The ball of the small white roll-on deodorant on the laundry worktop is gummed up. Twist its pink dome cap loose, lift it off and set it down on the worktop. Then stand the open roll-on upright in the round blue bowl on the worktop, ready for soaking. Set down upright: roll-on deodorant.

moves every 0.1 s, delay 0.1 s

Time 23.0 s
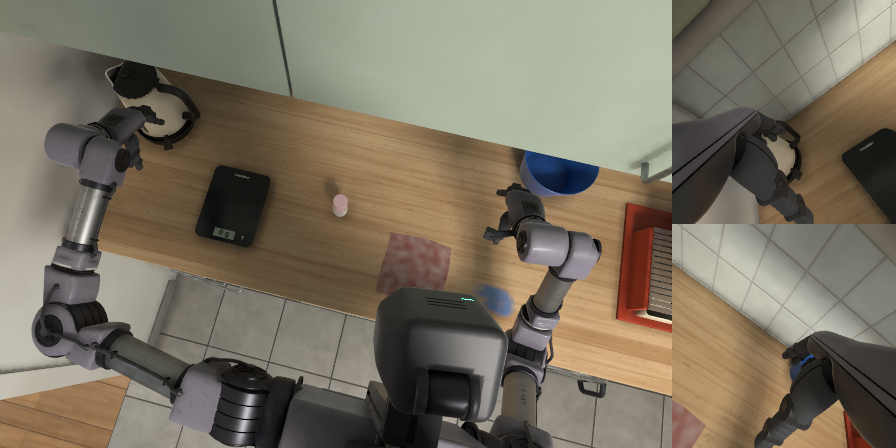C576 R596738314499600500525500597096t515488623i526605624m505606625r484606622l460602603e604748237 L391725354500600500476500403096t515512623i526395624m505394625r484394622l460398603e382693251

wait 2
Lr501511501l500502501
Lr504542494l505524507
Lr505563467l511553495
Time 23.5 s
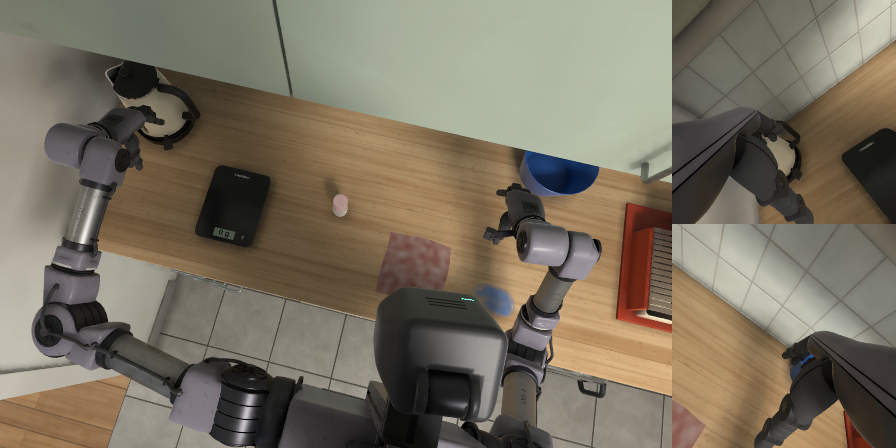C576 R596738314499600500525500597096t515488623i526605624m505606625r484606622l460602603e604748237 L391725354500600500476500403096t515512623i526395624m505394625r484396622l460398603e382693251

Lr503550447l512560467
Lr501522458l507538454
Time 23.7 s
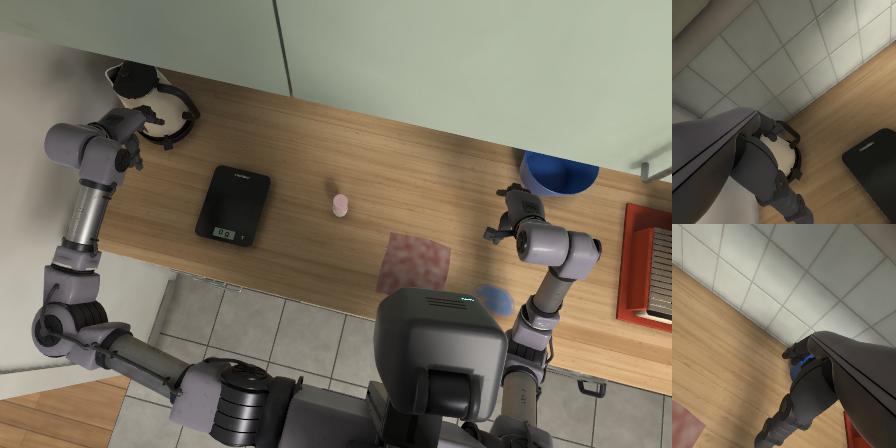C576 R596738314499600500525500597096t515488623i526605624m505606625r484606622l460602603e604748237 L391725354500600500476500403096t515512623i526395624m505394625r488438613l466426609e382693251

Lr500504480l501510466
Lr500501493l499498485
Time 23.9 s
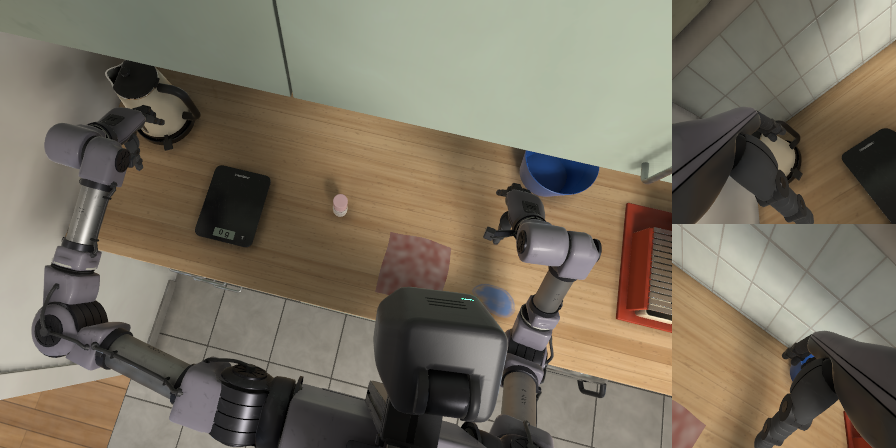C576 R596738314499600500525500597096t515488623i526605624m505606625r484606622l460602603e604748237 L391725354500600500476500403096t515512623i526395624m505394625r489460574l474464576e382693251

Lr500500495l500499494
Lr500499496
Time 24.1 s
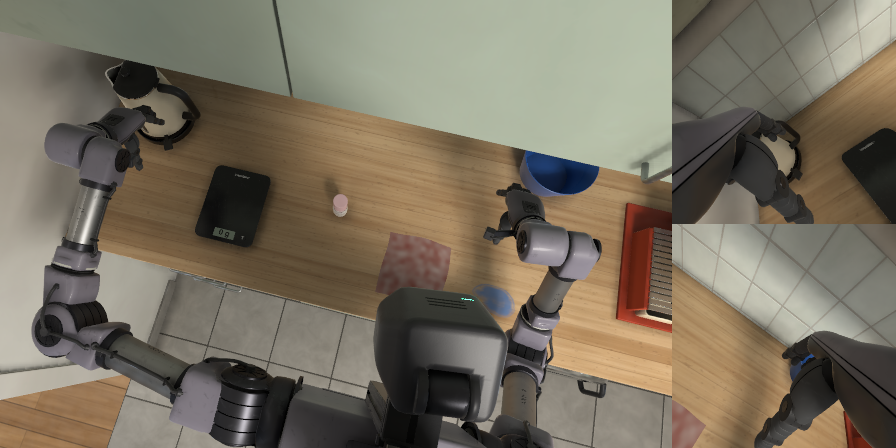C576 R596738314499600500525500597096t515488623i526605624m505606625r484606622l460602603e604748237 L391725354500600500476500403096t515512623i526395624m505394625r489461570l473462563e382693251

Rr501490501l500498501
Rr504458494l505476507 Ll500500499
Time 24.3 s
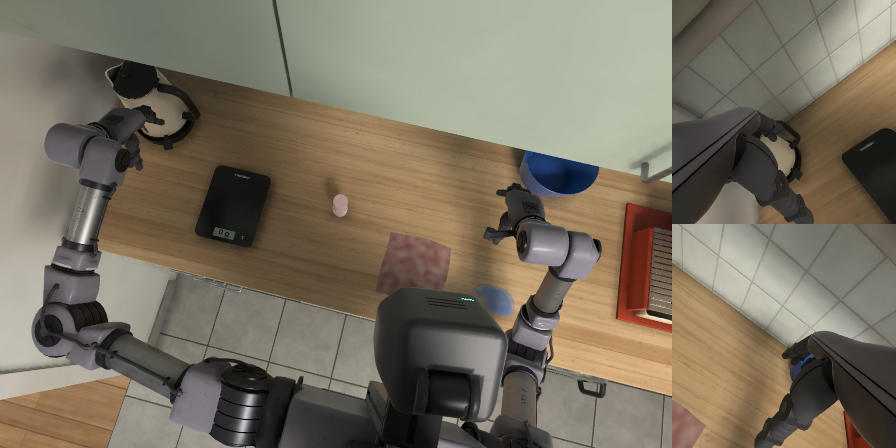C576 R596738314499600500525500597096t515488623i526605624m505606625r484606622l460602603e604748237 L391725354500600500476500403096t515512623i526395624m505394625r489460567l473462560e382693251

Rr505437467l511447495
Rr503450447l512440467
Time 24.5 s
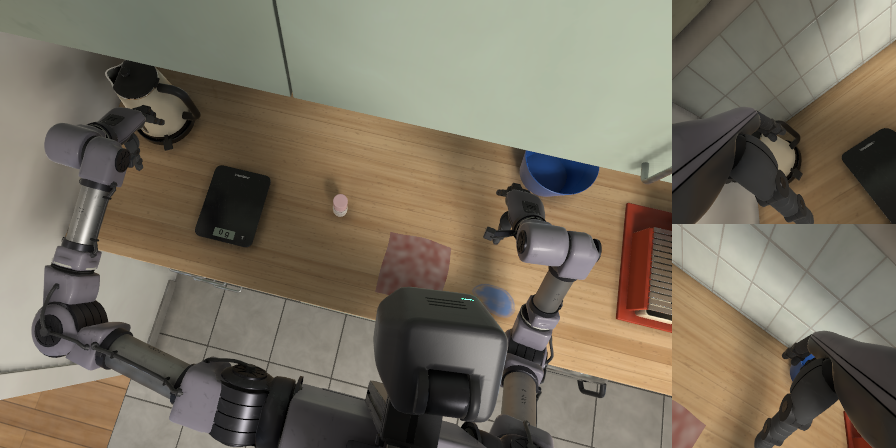C576 R596738314499600500525500597096t515488623i526605624m505606625r485590623l462595606e604748237 L391725354500600500476500403096t515512623i526395624m505394625r489460566l473463560e382693251

Rr501478458l507462454
Rr500496480l501490466
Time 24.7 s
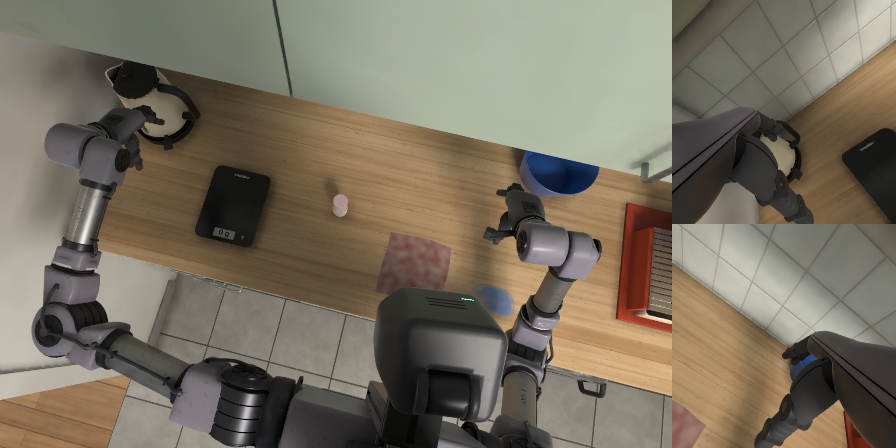C576 R596738314499600500525500597096t515488623i526605624m505606625r489543590l472548597e604748237 L391725354500600500476500403096t515512623i526395624m505394625r489460566l473462560e382693251

Rr500499493l499502485
Rr500500495l500501494
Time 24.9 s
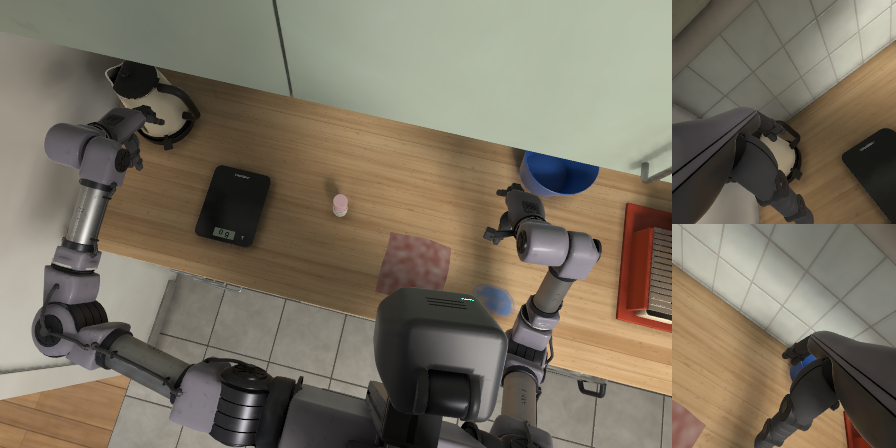C576 R596738314499600500525500597096t515488623i526605624m505606625r489540572l473536566e604748237 L391725354500600500476500403096t515512623i526395624m505394625r489460566l473462560e382693251

R499502501501503504500t500503501i500497501m500496500r500501496 L505502499500501500500t500497501i500503501m500504500
R499506502502507510500t500507501i499493501m500493500 L512504498500503500500t500493501i499507501m500507500
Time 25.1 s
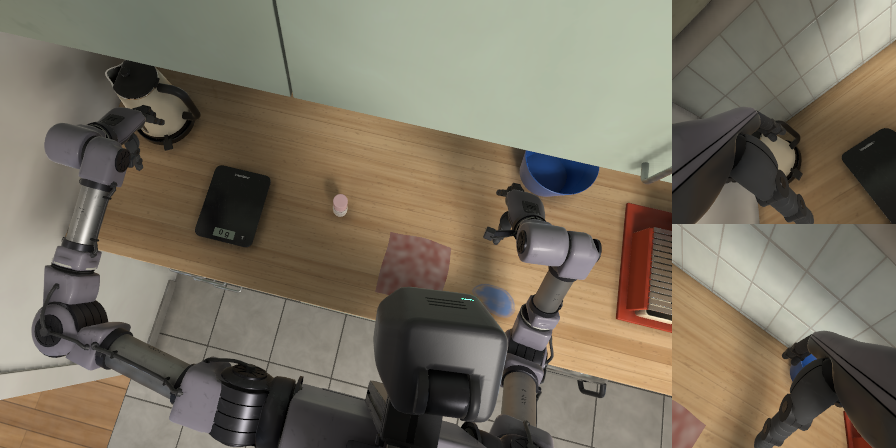C576 R596738314499600500525500597096t515488623i526605624m505606625r489539568l473538561e604748237 L391725354500600500476500403096t515512623i526395624m505394625r489460566l473462560e382693251

R497509503503512517500t500510501i499490501m500490500l500500499 L522506496500505500500t500490501i499510501m500510500
R494511504504517525500t500511501i499490500m500489500 L532509493500507500500t500489500i499510500m500511500
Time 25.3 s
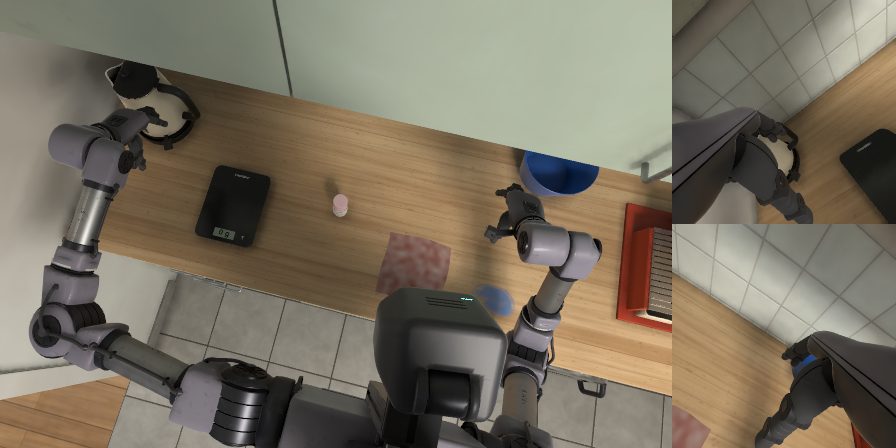C576 R595739315492600502530500596096t515491624i526602626m505603625r489540566l473537560e605749235 L394726354500600500474500403096t515509624i526398626m505398625r489460566l473462560e382692250

R491510504504520530500t500510500i499490500m500489500 L537512492500508500500t500490500i499510500m500511500
R489506503504519532500t500510500i499491500m500490500 L538512492500509500500t500495501i500501500m500503500
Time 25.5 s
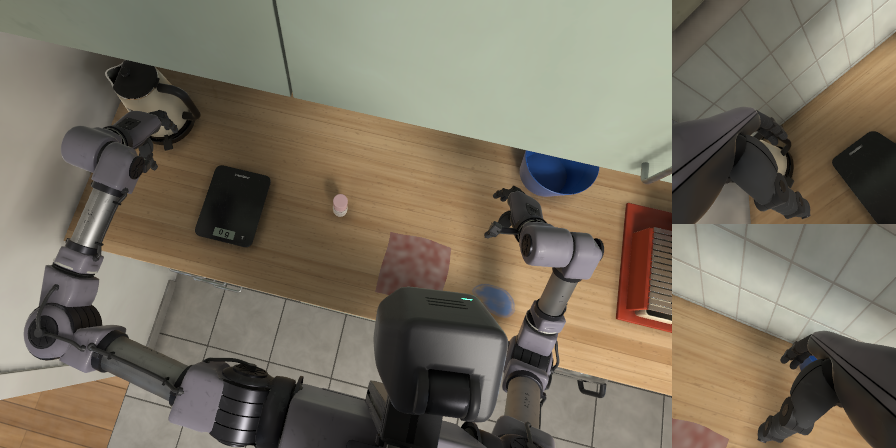C576 R593741316474596507541504591082t515498624i525594626m505596625r489540566l473538560e608749232 L401728353500600500469500405082t515502624i525406626m505404625r489460566l473462560e381688249

R488501503503518532500t500510500i500496500m500496500r500500499l500500499 L539512493500509499500t500481500i499509500m500509499r500500498l500500498
R487497503502518533500t500501500i500501500r500500501l500499500 L539511493500509499500t500497500i500501500m500502500r500499500l500501500
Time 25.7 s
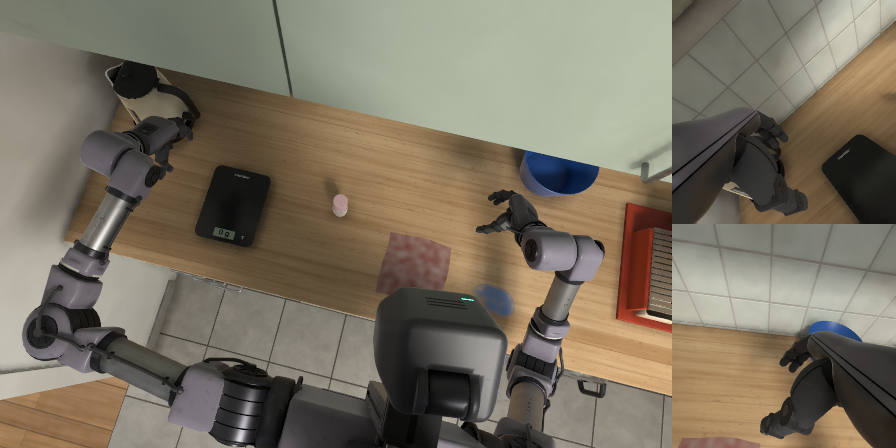C576 R590743317453587515552514584069t515504625i524588626m505589625r489540566l473538560e610750228 L409731351499600500462500407072t515497625i524410626m505410625r489460566l473462560e381692249

R485494503501518534500t500501500i500499500m500498500r500500501l500500501 L539512493500509500500i500503499m500502500r500500501l500500501
R485491502500516535500t500509500i500495500m500494500r500500499l500500499 L540512492500509500500r500500501l500500501
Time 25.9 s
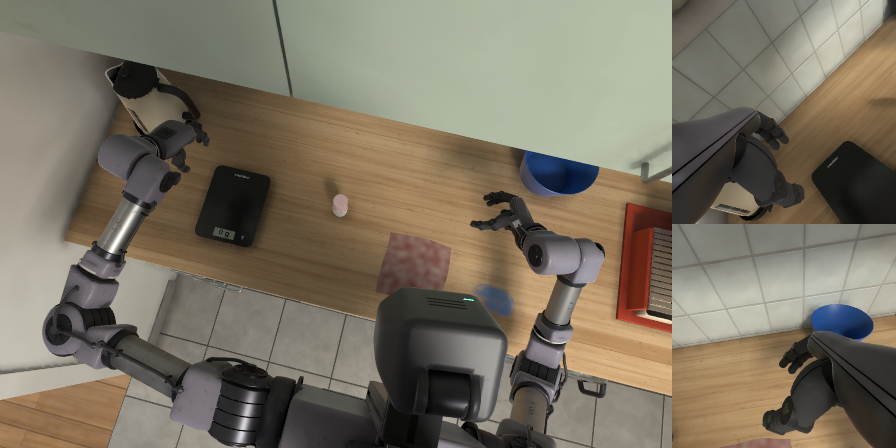C576 R586741318436573523558526577064t515509625i524587626m505588625r489540566l473537559e612751224 L418733349500600500456500410059t515487625i524414626m505414625r489460565l473463559e384701251

R487488501499514535500t501523497i499489499m500489498r500500497l500500498 L539512492500509500500
R488485501498514535500t500499500i500500499m500501500r500500499l500501500 L539512492500509500500
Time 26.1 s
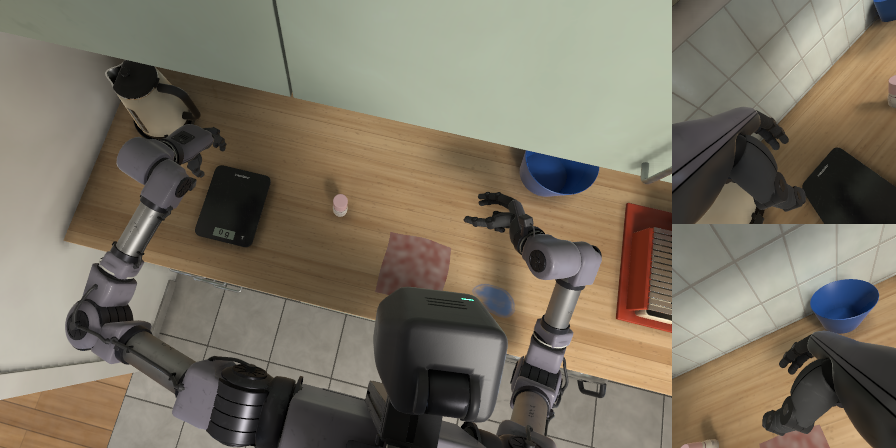C576 R582739319422554532558542570061t515510625i524586626m505585625r489540566l473537560e612752221 L427736348500600500450500413065t515493625i524413625m505413625r489460566l473463560e388710253

R490483501496513535500i500503500m500503500r500500501l500500501 L539512493500508500500
R491481500496512536500m500505501 L540512493499509500500
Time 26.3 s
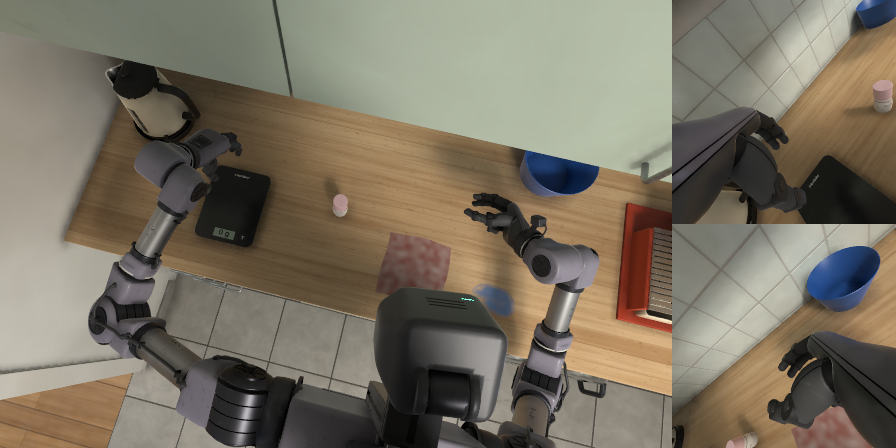C576 R579735319415534540552558563043t516522624i524580625m505580624r489540564l473537558e613753219 L435738346500600500444500417066t515494625i524413625m505413625r489460566l473463560e393719256

R493479499495511536500 L540512492499509500500
R494478499495510536500m500501500 L539512492500509500500
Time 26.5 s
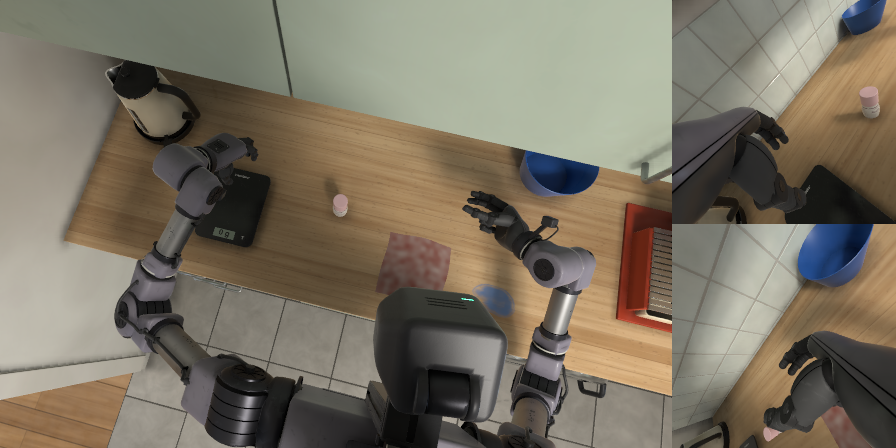C576 R577730320413511547540573556059t515510625i524585625m505584625r489540566l473537559e612753217 L444741345500600500439500421066t515494625i524413625m505413625r489460566l473463560e401729259

R496478498495508536500 L538512493500509500500
R498477498494507538500 L540512492500509500500
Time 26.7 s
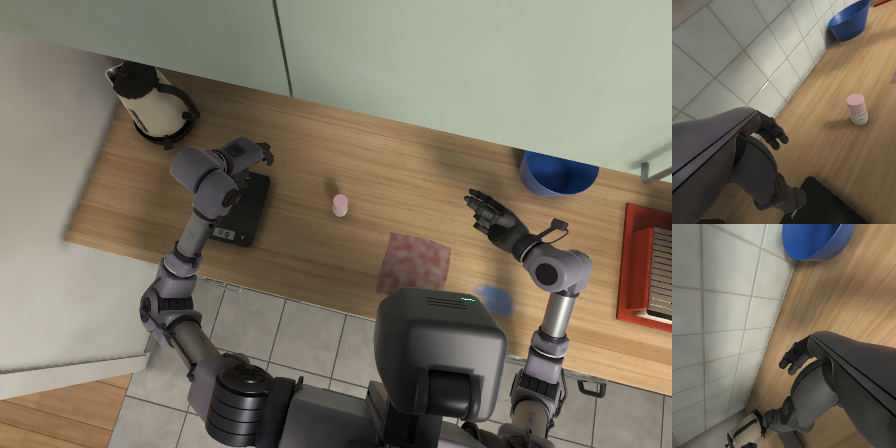C576 R576724320416490554523584550061t515509625i524585626m505585625r489540566l473537559e612754215 L452744343500600500434500425066t515494625i524413625m505413625r489460566l473463560e410737261

R501477498493506537500 L540512492500509500500
R503478497493505536500 L538512492499509500500
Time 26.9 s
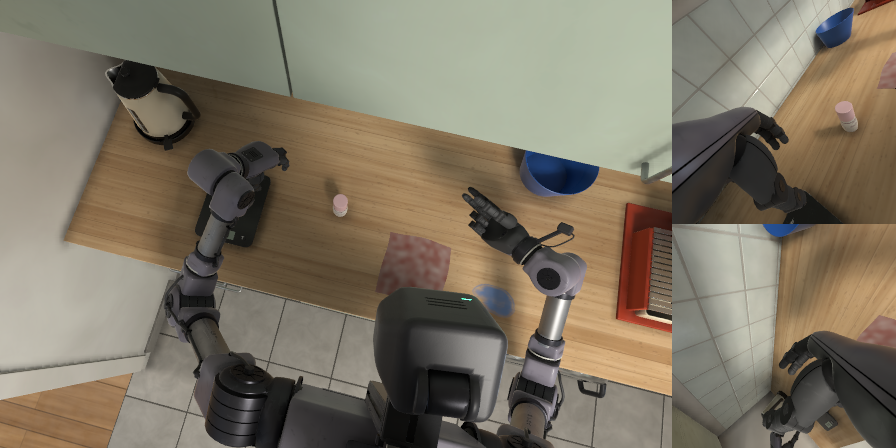C576 R576718319426470560500589545061t515509625i524585626m505585625r489540566l473537559e611755213 L461746341500600500429500430066t515494625i524413625m505413625r489460566l473463560e421744263

R505478496493504537500 L539512493499509500500
R507478496493502537500 L540512493500509500500
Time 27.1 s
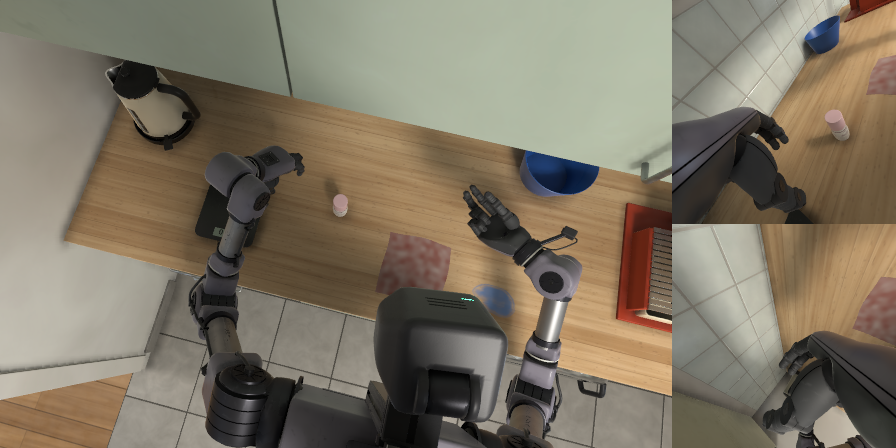C576 R577712319439455565477589540061t515509625i524585626m505585625r489540566l473537559e610756211 L470749340500600500424500435066t515494625i524413625m505413625r489460566l473463560e432750264

R509479497492501537500 L539512492500509500500
R510481497492501536500 L539512492500509501500
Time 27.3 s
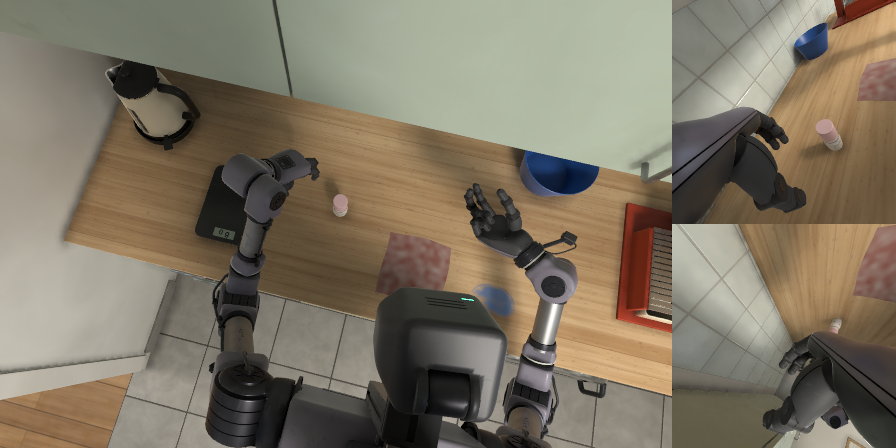C576 R579707318455443569453581536061t515509625i524585626m505585625r489540566l473537559e608757210 L479752338501600500420500440066t515494625i524413625m505413625r489460566l473463560e445754264

R511482496493499536500 L538511492500508501500
R514483495493498537500 L538511492500508500500
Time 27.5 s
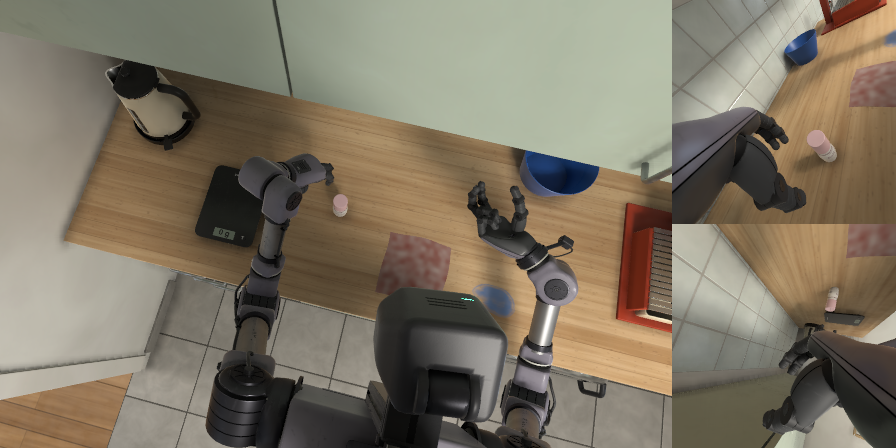C576 R582702318472438573432567531061t515509625i524585626m505585625r489540566l473537559e607758209 L487755336500600500416500446066t515494625i524413625m505413625r489460566l473463560e457756264

R515485496493498537500 L533510494500507500500
R515486496493497536500 L524507495500506500500
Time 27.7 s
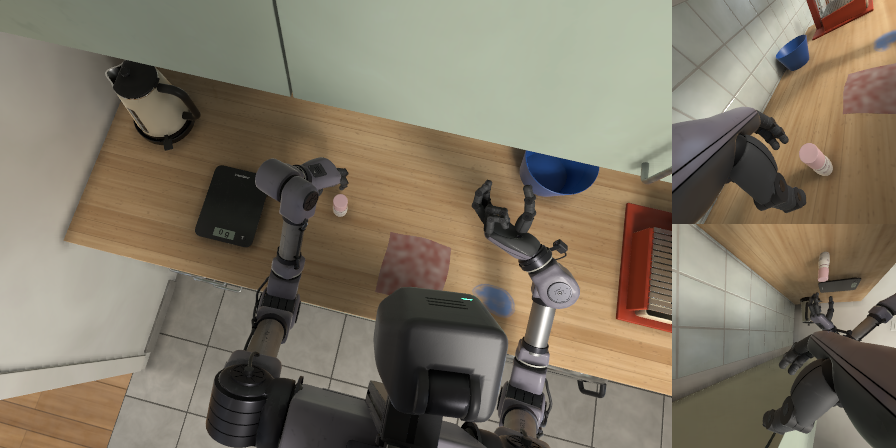C576 R586698317489437577416547526061t515509625i524585626m505585625r489540566l473537559e605759208 L496757335500600500413500451066t515494625i524413625m505413625r489460566l473463560e468757262

R516488496493496536500 L513504498
R518490496494495537500 L505502499500501500500
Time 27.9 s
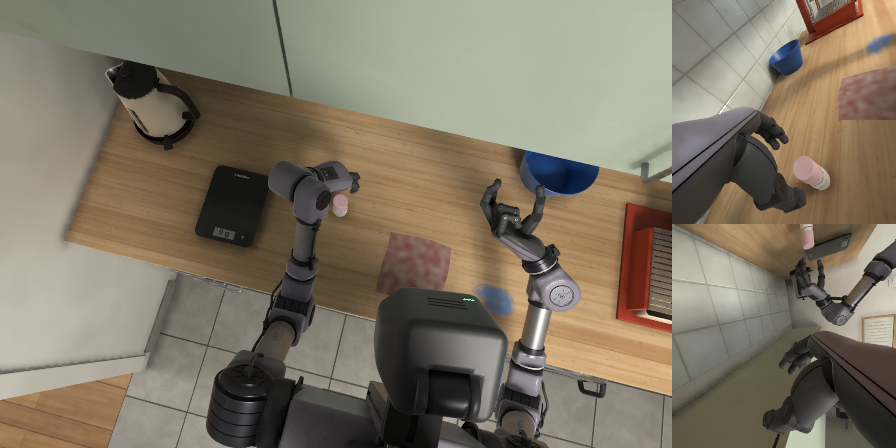C576 R590695316504441580405524522061t515509625i524585626m505585625r489540566l473537559e603760207 L502759334500600500411500455066t515494625i524413625m505413625r489460566l473463560e475757261

R518492497494494537500
R518493497494494536500 L500500500
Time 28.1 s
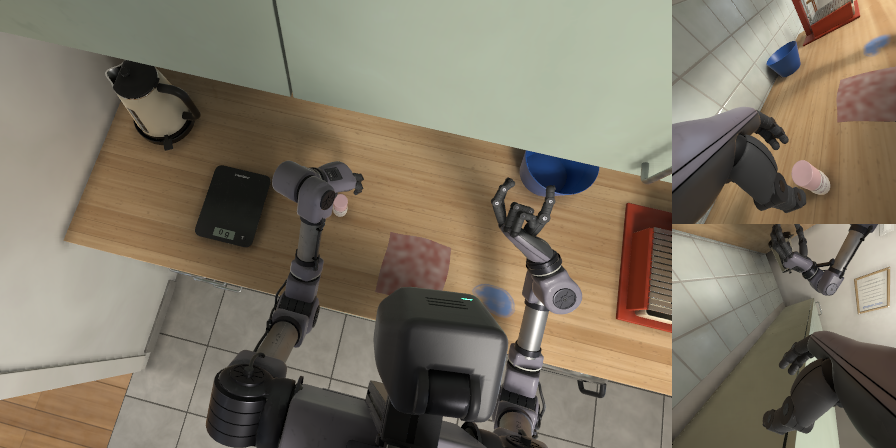C576 R594693316517449584402497517061t515509625i524585626m505585625r489540566l473537559e602761206 L503759334500600500410500456066t515494625i524413625m505413625r489460566l473463560e477757260

R519495497495494536500
R519497498495493537500
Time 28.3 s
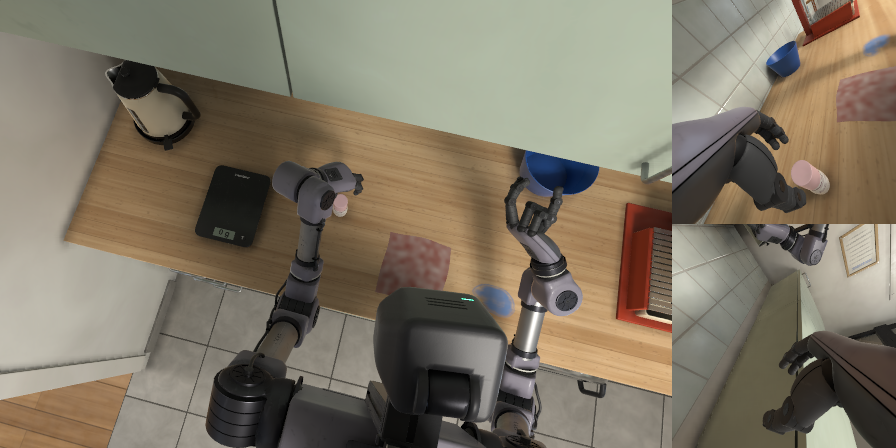C576 R599692315525459588405471513061t515509625i524585626m505585625r489540566l473537559e600762205 L503759334500600500410500456066t515494625i524413625m505413625r489460566l473463560e477757260

R519499498496492537500
R519501499496492536500
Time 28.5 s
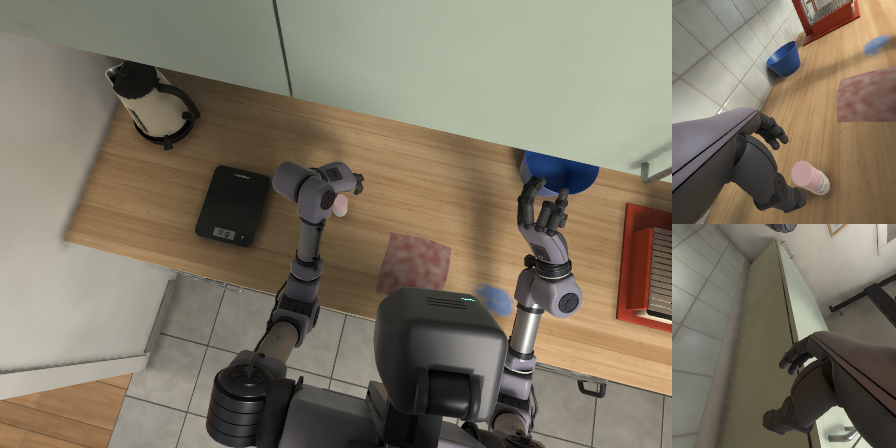C576 R603692315530471591416446510061t515509625i524585626m505585625r489540566l473537559e598762205 L503759334500600500410500456066t515494625i524413625m505413625r489460566l473463560e477757260

R517503500496492535500
R516504500497492536500
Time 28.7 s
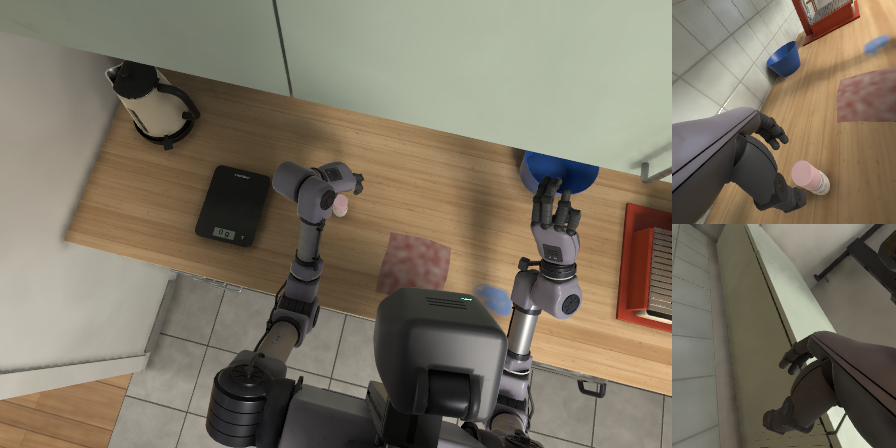C576 R608693315530483594434425507061t515509625i524585626m505585625r489540566l473537559e597763204 L503759334500600500410500456066t515494625i524413625m505413625r489460566l473463560e477757260

R516506500497491536500
R515509501496490535500
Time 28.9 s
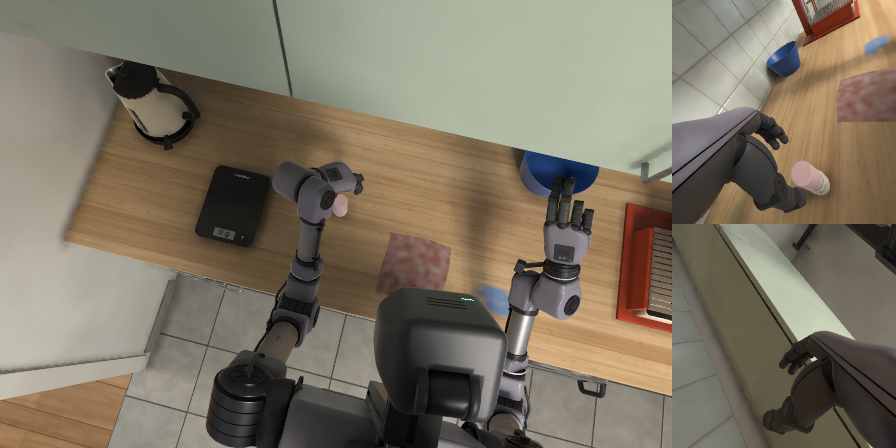C576 R611694315527494596457410506061t515509625i524585626m505585625r489540566l473537559e594764204 L503759334500600500410500456066t515494625i524413625m505413625r489460566l473463560e477757260

R513510502496491535500
R511511503497491535500
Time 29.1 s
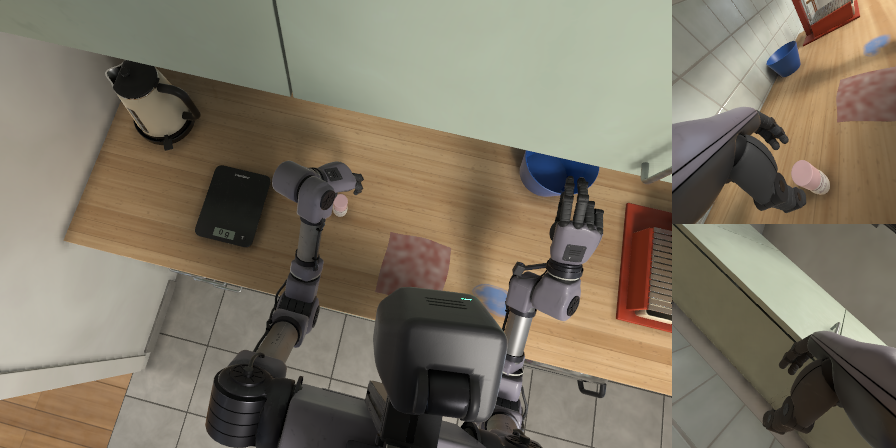C576 R614696315518504598483402507061t515509625i524585626m505585625r489540566l473537559e594764204 L503759334500600500410500456066t515494625i524413625m505413625r489460566l473463560e477757260

R509512505497490536500
R507513505496490535500
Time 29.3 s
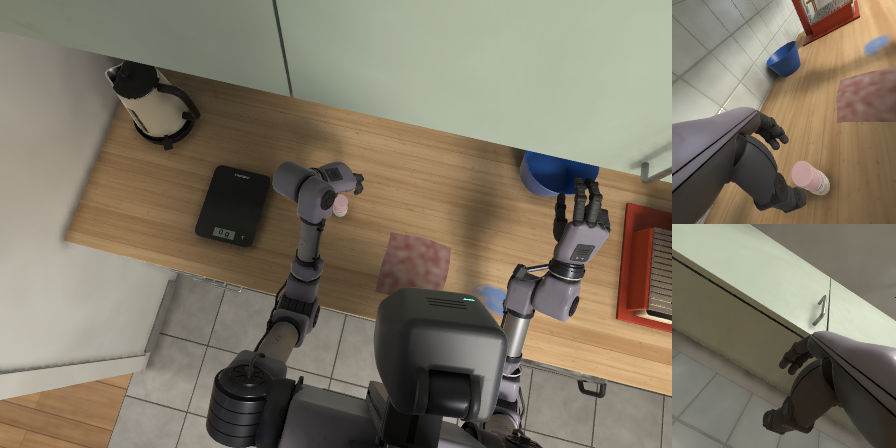C576 R617699316509510599510401509061t515509625i524585626m505585625r489540566l473537559e592765204 L503759334500600500410500456066t515494625i524413625m505413625r489460566l473463560e477757260

R505514506496490535500
R502516507495489535500
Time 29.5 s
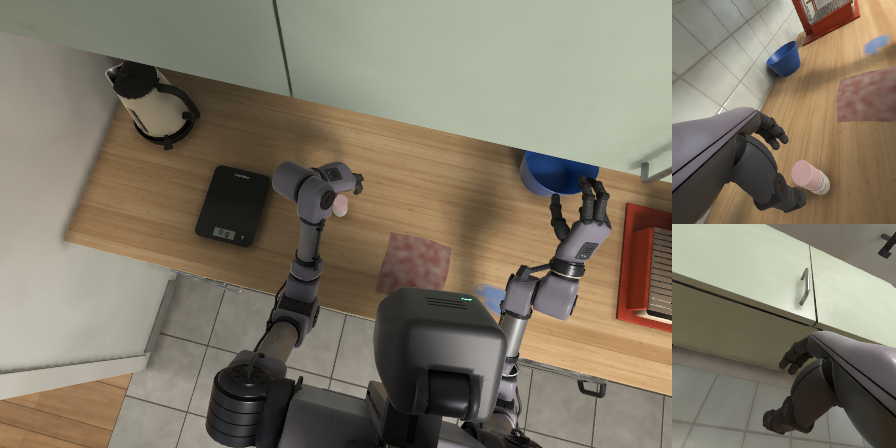C576 R618702317497514599535408514061t515509625i524585626m505585625r489540566l473537559e591765204 L503759334500600500410500456066t515494625i524413625m505413625r489460566l473463560e477757260

R499516507495489535500
R497516507494489534500
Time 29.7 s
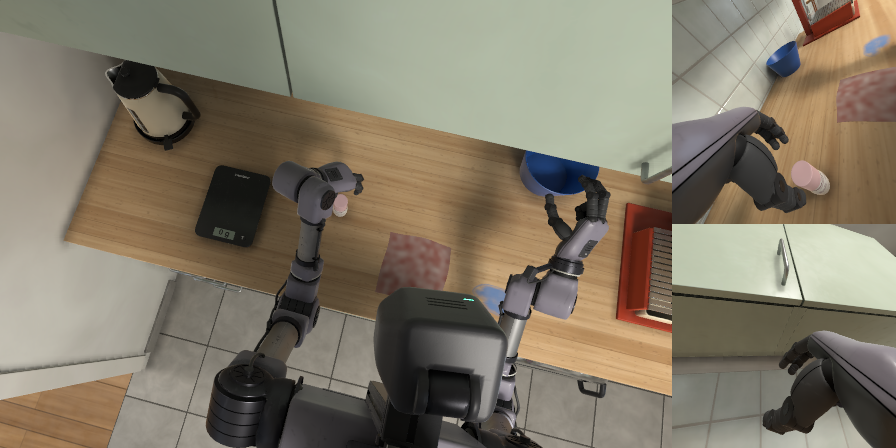C576 R618706319484515598557421522061t515509625i524585626m505585625r489540566l473537559e590765205 L503759334500600500410500456066t515494625i524413625m505413625r489460566l473463560e477757260

R495514507494490530500
R495511506495492522500
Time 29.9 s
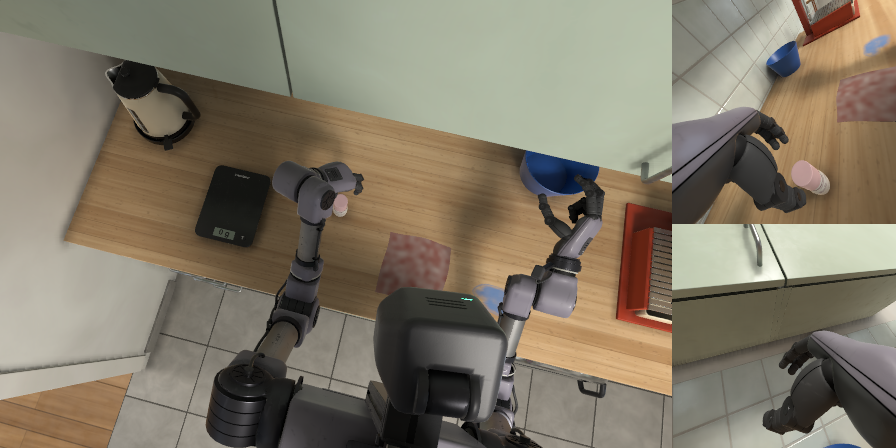C576 R617710320472514595574440531061t515509625i524585626m505585625r489540566l473537559e589765205 L503759334500600500410500456066t515494625i524413625m505413625r489460566l473463560e477757260

R496506503497495513500
R498502501
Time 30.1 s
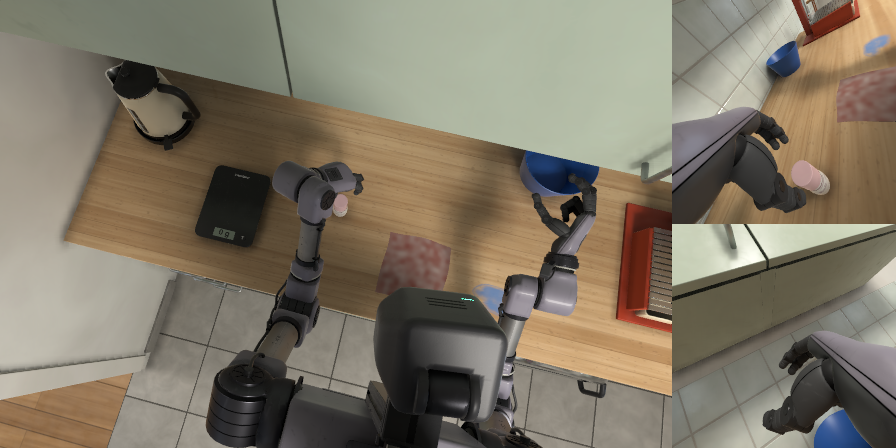C576 R615712322463512592581455538061t515509625i524585626m505585625r489540566l473537559e588765206 L503759334500600500410500456066t515494625i524413625m505413625r489460566l473463560e477757260

hold
hold
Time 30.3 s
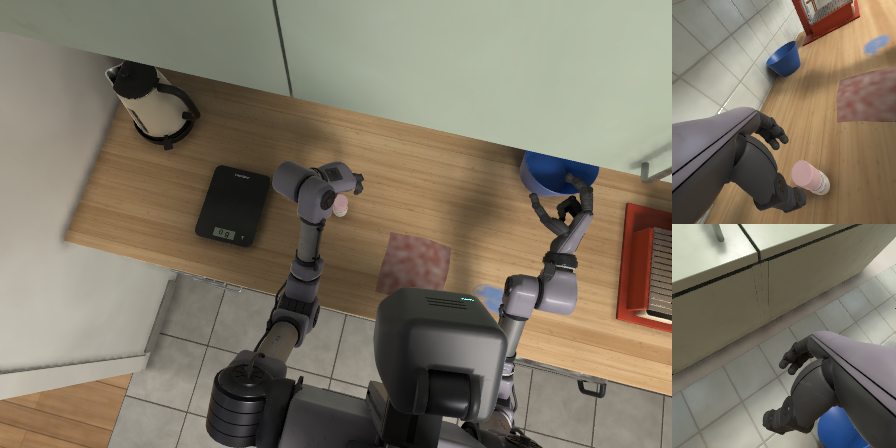C576 R614713322461511592582460540061t515509625i524585626m505585625r489540566l473537559e588765206 L503759334500600500410500456066t515494625i524413625m505413625r489460566l473463560e477757260

L500511501t500498500i500503500m500502500
L501522501t500495500i499506500m500505500
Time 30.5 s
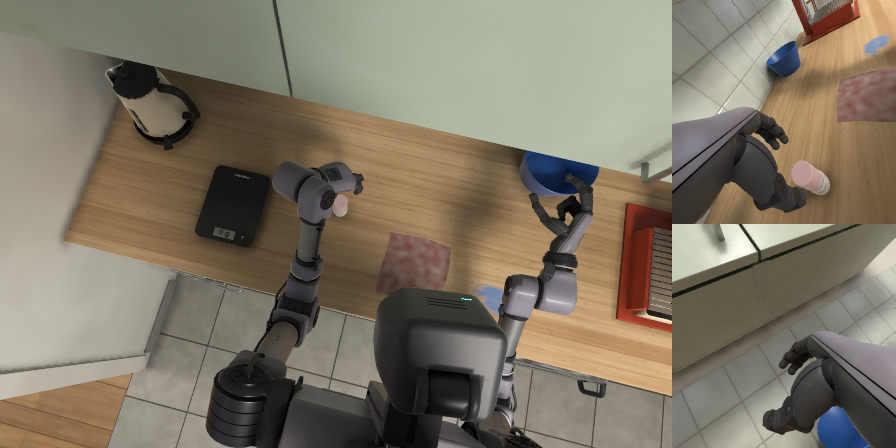C576 R614713322461511592582459540061t515509625i524585626m505585625r489540566l473537559e588765206 L503759334500600500410500456066t515494625i524413625m505413625r489460566l473463560e477757260

L501528500i499506500
L501528500t500496500i499506500m500505500
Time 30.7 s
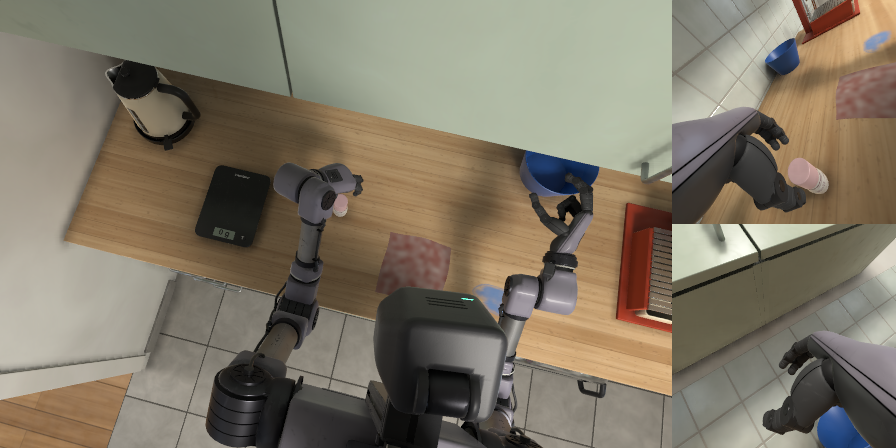C576 R614713322461511592582459540061t515509625i524585626m505585625r489540566l473537559e588765206 L503764334500600500410500456062t515492625i524416625m505415625r489460566l473463560e477758258

L500526500t500496500i500505500m500505500
L500520500t500496500i500505500m500505500
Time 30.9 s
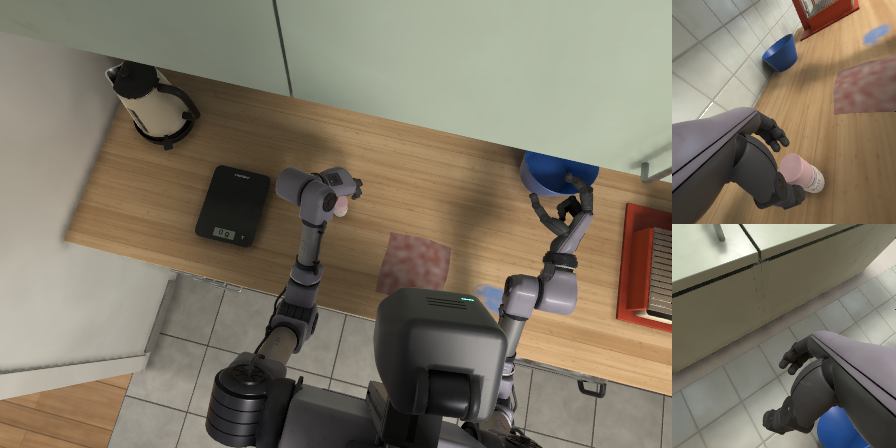C576 R614713322461511592582459540061t515509625i524585626m505585625r489540566l473537559e588765206 L503770334500600500410500456056t515489625i524420625m505418625r489460566l473463560e476759256

L500511500t500496500i500504500m500505500
Lt500496500i500504500m500505500
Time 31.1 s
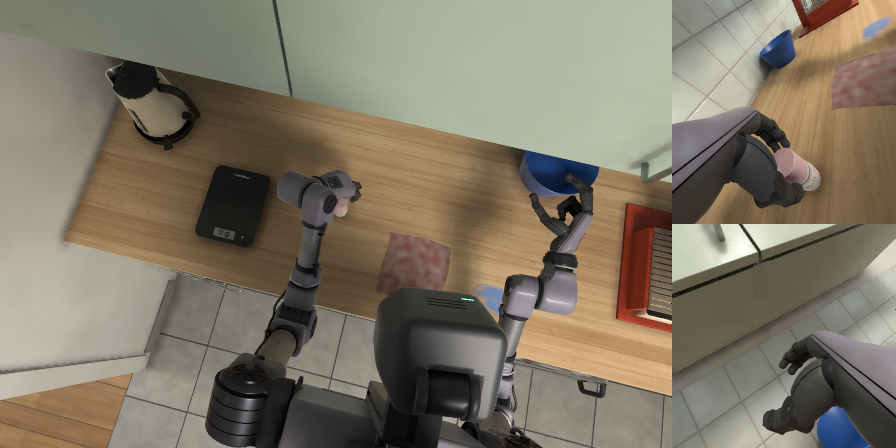C576 R614713322461511592582459540061t515509625i524585626m505585625r489540566l473537559e588765206 L503775334500600500410500456050t515487625i523423625m505421625r489460566l473463560e475760254

Lt500496500i500504500m500505500
Lt500496500i500504500m500505500
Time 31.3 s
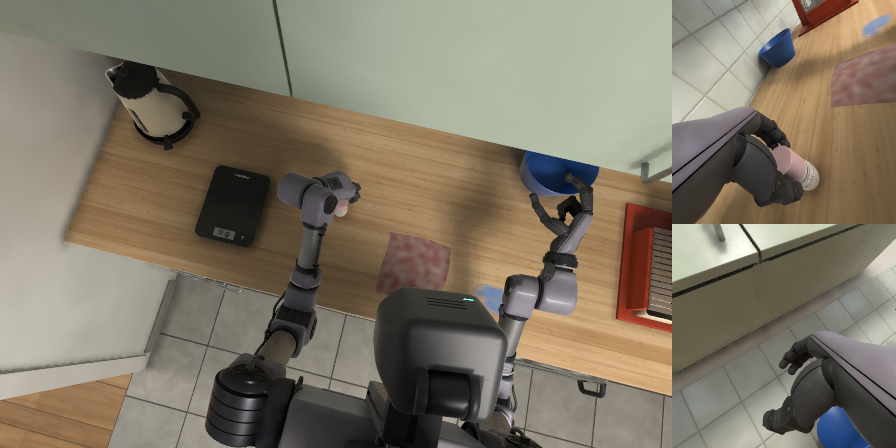C576 R614713322461511592582459540061t515509625i524585626m505585625r489540566l473537559e588765206 L503776334500600500410500456045t515484625i523425625m505424625r489460566l473463560e475760253

Lt500496500i500504500m500505500
Lt500495500i500504500m500505500
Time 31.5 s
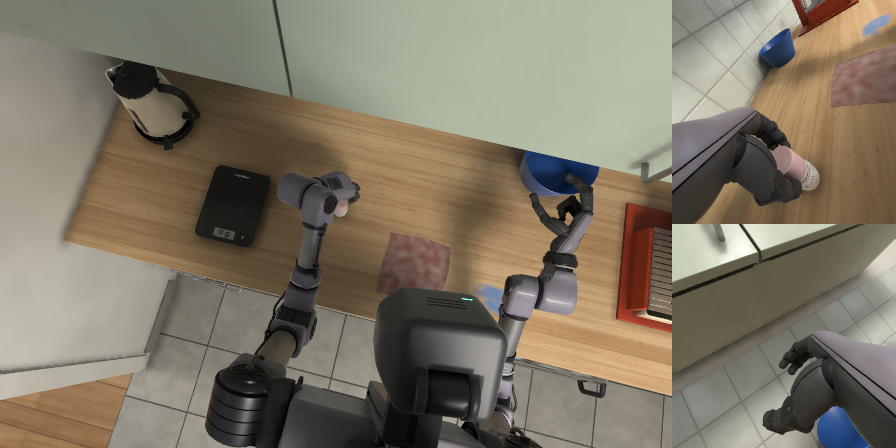C576 R614713322461511592582459540061t515509625i524585626m505585625r489540566l473537559e588765206 L503776334500600500410500456040t515482625i523428625m505427625r489460566l473463560e475760253

Lt500495500i500503500m500505500
Lt500501500i500499500m500505500
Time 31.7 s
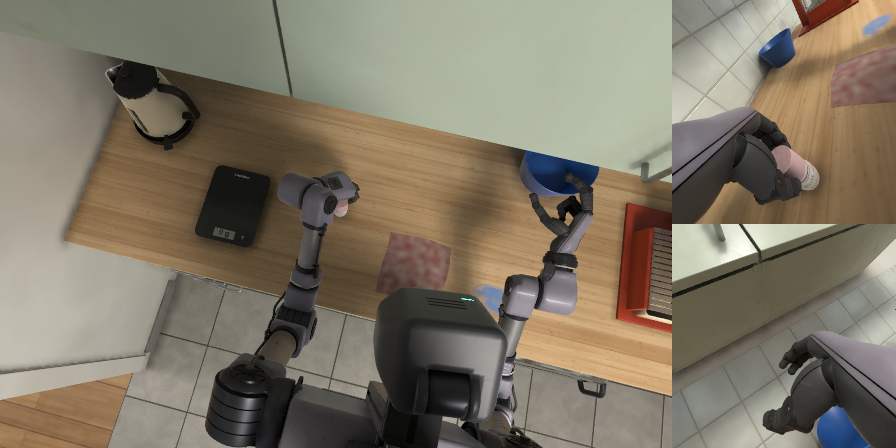C576 R614713322461511592582459540061t515509625i524585626m505585625r489540566l473537559e588765206 L503776334500600500410500456035t515480625i523430625m505430625r489460566l473463560e475760253

Lt500493499i500502500m500503499
Lt502477494i499509498m500508496r500500498l500500498
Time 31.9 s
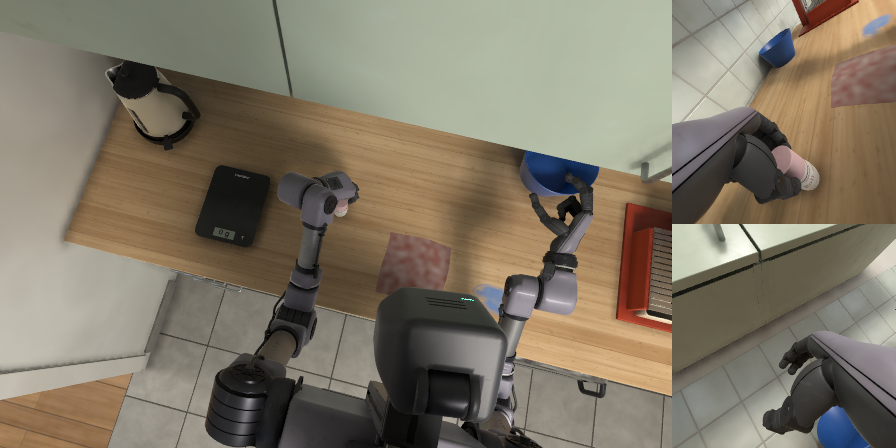C576 R614713322461511592582459540061t515509625i524585626m505585625r489540566l473537559e588765206 L503776334500600500410500456034t515481625i523430625m505432626r489460566l473463560e475760253

Lt502469491i499513497m500511495r500500497
Lt502476493i499511497m500510496r500500497l500500497
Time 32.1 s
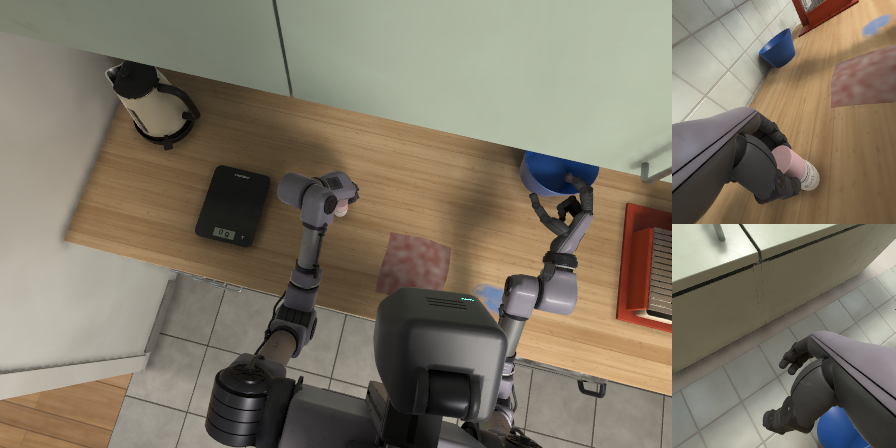C576 R614713322461511592582459540061t515509625i524585626m505585625r489540566l473537559e588765206 L503776334500600500410500456032t515479624i522431625m505432625r489460566l473463559e475760253

R500500500499499501500 L500498500t502474492i499513496m500513495r500500497
R496502498496497504500 L500489500t503474492r500500497l500500498
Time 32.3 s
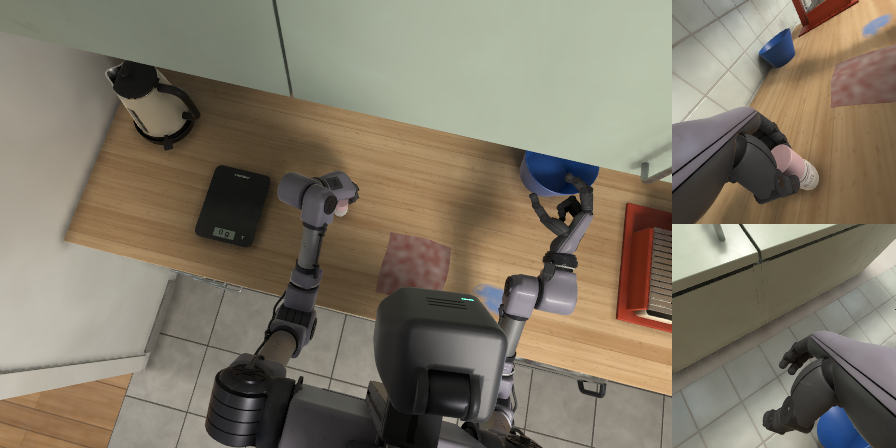C576 R614713322461511592582459540061t515509625i524585626m505585625r489540566l473537559e588765206 L503776334500600500410500456031t515477624i522431625m505432625r489460563l473463557e475760253

R491503496492495508500 L501479500t503473492i499514497m500514495r500500497l500500498
R486505495488493512500 L503471499501502496500t503472491i499514496r500500497l500500498
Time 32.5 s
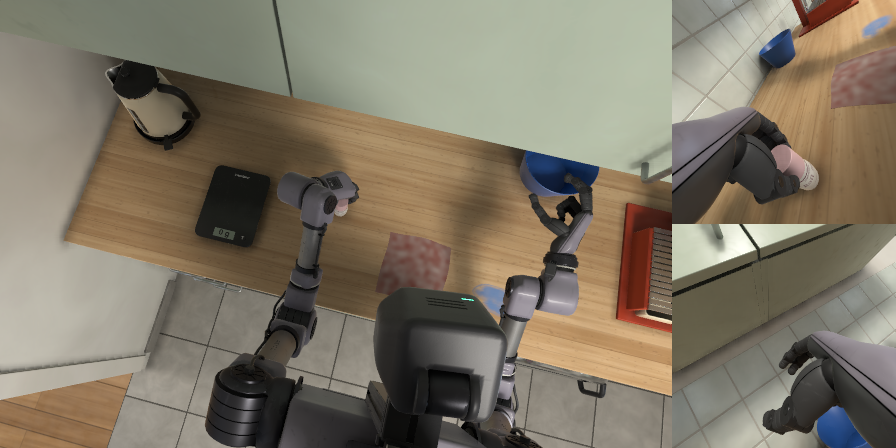C576 R614713321459512591582462542061t515509625i524585626m505585625r489540566l473537559e589765206 L503774334500600500410500456031t515477624i522431625m505432625r489460561l473463556e476760254

R483506494485492515500 L505469496502505491500t503470490i499515496m500515494r500499497l500500498
R481506493483491516500 L509473493504507485500t504466488i499517495m500516494r500499497l500499498
